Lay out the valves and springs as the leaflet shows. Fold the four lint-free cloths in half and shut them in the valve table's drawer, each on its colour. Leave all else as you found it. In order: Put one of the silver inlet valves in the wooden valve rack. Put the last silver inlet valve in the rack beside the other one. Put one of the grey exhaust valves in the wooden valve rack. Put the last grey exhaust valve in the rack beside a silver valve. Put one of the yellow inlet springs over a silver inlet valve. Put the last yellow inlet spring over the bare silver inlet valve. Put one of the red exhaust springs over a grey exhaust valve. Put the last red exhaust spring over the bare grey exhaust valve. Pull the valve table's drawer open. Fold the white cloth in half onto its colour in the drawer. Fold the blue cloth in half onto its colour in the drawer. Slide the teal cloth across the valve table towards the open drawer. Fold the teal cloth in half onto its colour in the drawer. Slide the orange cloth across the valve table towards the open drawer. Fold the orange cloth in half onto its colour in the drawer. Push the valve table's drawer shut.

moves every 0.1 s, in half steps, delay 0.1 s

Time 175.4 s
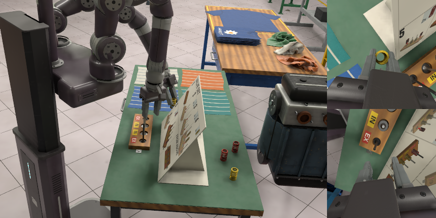C530 R501688557496600504587502549045e498561553 L527705613537584460426501432026e466600626

R520474488494530494500 L490474493
R528466477497530497500 L486476489
R536462468497530500500 L483478486
R542458462497532500500 L483478486
R546456461499526499500 L481480488
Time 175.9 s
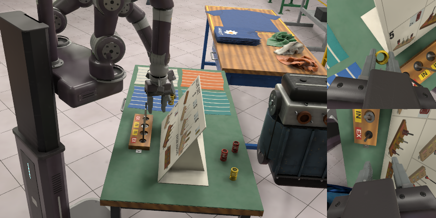C530 R508681553500600501597500526045e500554549 L524699611537584460426501432026e464595624

R546454464500518500500 L481484488
R547454465500514500500 L481484488
R554450458499514499500e450476460 L483482489
R560444455497512500500e447472460 L481480488
R554442455502512507500 L473480485
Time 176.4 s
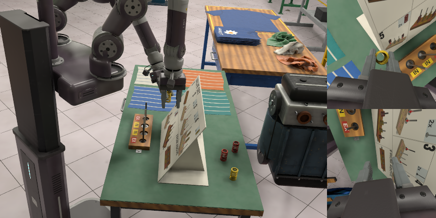C530 R523668540504600498600496506045e504542540 L520695608537584460426500432026e460588622

R563428463509512508500 L476474488
R569440463506510503500 L477482486
R571460457500508500500 L480486486
R577476460 L481486488
R580490463 L477484486
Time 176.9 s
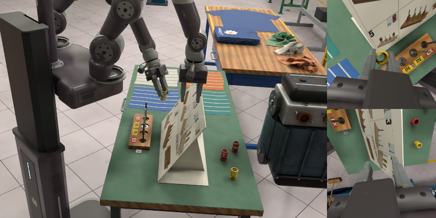C530 R538655530500600501600501496045e500540533 L514690604537584460426501432026e457583620

R581496462e545534482 L474486484
R581498459499500499500e546538481 L473490482
R581502462e549542481 L473492482
R580512463e555548480 L476494482
R579530467e560558480 L474496484
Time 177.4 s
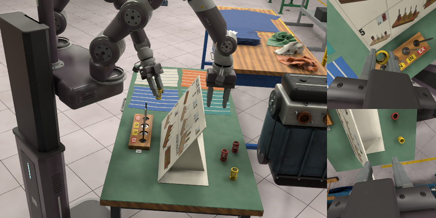C530 R561654520499600501600501495045e512548528 L509687600537584460426501432026e453579617

R573548470e562568482 L473496482
R560562472e556572482 L473498482
R548570474e551574482 L474498481
R535578481e544572486 L474498481
R524584490 L473498482e494494489
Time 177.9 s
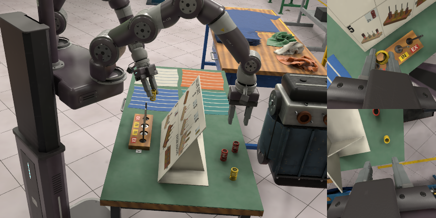C530 R579668512498600501600502496045e527566523 L502687595537584460426501432026e449577614

R515588493 L473500482
R511588494 L476504485
R506588497 L476510485
R503586500 L480512486
R501582499 L487516490
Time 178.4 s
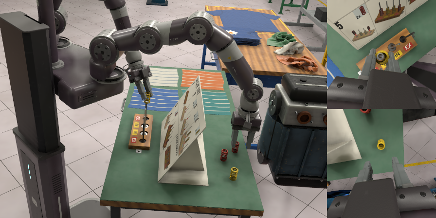C530 R584692510499600500600501496045e536585520 L496688590537584460426500433026e446577611

R497574497 L493516496
R496558499 L494514500
R494538500 L497510500
R496516502
L497500500
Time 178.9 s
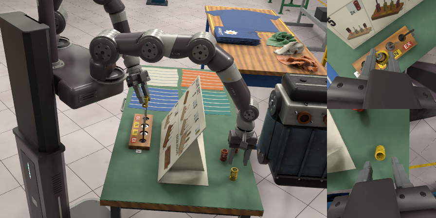C530 R585709510499600500600501496045e539600520 L495692589537584460426500433026e446580611

R497498500
hold
hold
R497502500 L500504500
R494506500 L501512501
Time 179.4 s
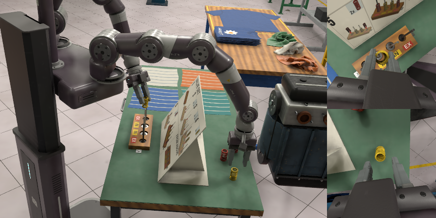C530 R584710510500600500600500496045e539601520 L495693589537584460426500433026e446581611

R496510502 L501520501
R497512503 L499526501
R496514504 L497528500
R494514503 L497528500
R496514502 L496528502
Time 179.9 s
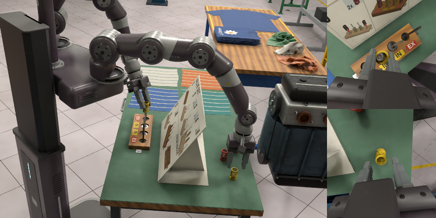C530 R584714511500600500600500496045e539603520 L495700589537584460426500433026e448586611

R496516502 L497528500
R493516502 L497528500
R494514500 L497530500
R497514500 L497528500
R497514500 L497524500
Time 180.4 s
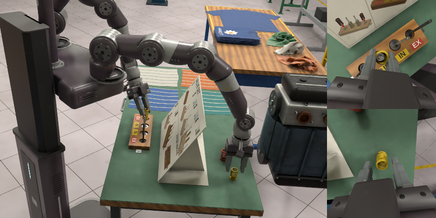C530 R584719511500600500600500496045e539607520 L495708589537584460426500433026e449594611

R497510500 L496522502
R496508502 L496520502
R496508502 L496516502
R497506500 L497512500
R499500499 L497506500
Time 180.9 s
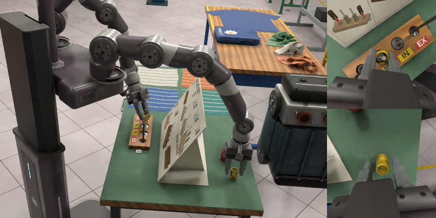C530 R583722511500600500600500496045e539611520 L495714589537584460426500433026e450600611

hold
hold
hold
L497502500
L496506502
L496506502
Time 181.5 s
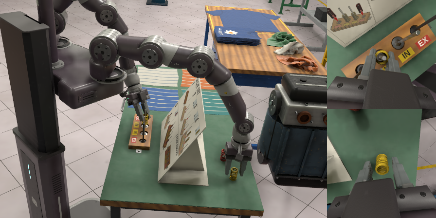C530 R584722511500600500600500496045e539612520 L495716589537584460426500433026e450602611

L497506500
L497508500
L497506500
L497504500
L496502499
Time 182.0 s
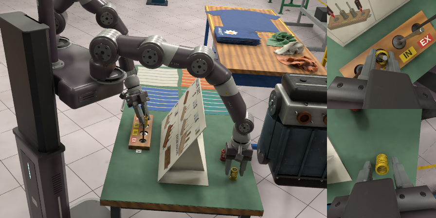C530 R584722511500600500600500496045e539612520 L495718589537584460426500433026e450604611

L496502499
L497502500
hold
L497500503
hold
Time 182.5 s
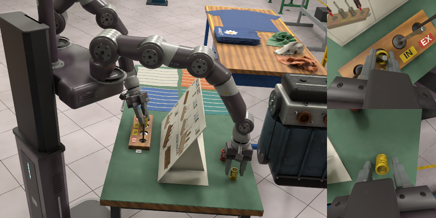C530 R584722511500600500600500496045e539612520 L495719589537584460426500433026e450605611

L497502500
hold
L497498500
hold
hold
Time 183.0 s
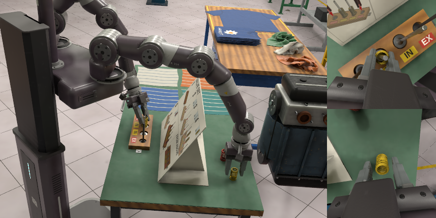C530 R584722511500600500600500496045e539612520 L495719589537584460426500433026e450605611

hold
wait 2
R497498500500500500495 L497498500500500500515
L497498500500500500510
R497496500500500500495
hold
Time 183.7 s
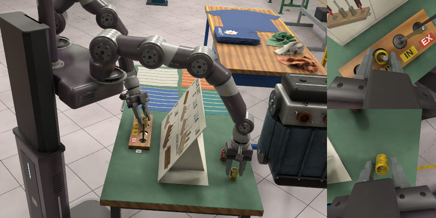C530 R584722511499600500600501496035e539612520 L495719590537584460426500433036e450605611

R496496499500500500495
hold
R497498500500500500495
hold
R497498500500500500495
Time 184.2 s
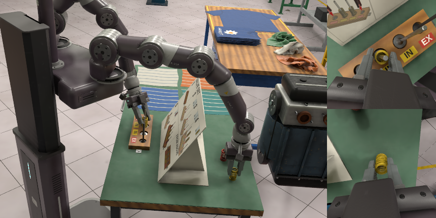C530 R583722511499600500600501496026e539612520 L495719590537584460426500433036e450605611

hold
R497498500500500497495
hold
R497498500500500500500
hold
L499496499
L500480500
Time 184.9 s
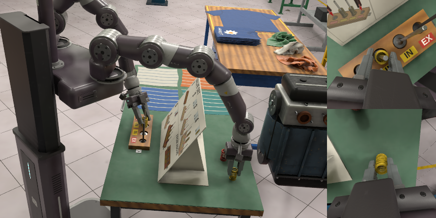C530 R583722511500600500600500496026e539611520 L495719589537584460426500433036e450605611

L500458503
L499432501
L496414499
L492408506499498501500
L486412517500496503500
